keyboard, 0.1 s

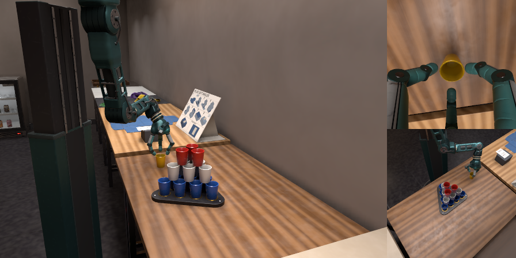R -156 491 1350, 0 100 0, -93 0 37, 54, tips 0 -36 152, 31 18 152, -30 18 152. Base. Camera 1352, 0 27 96, 100 -1 0

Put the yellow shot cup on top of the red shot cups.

> f6 z6
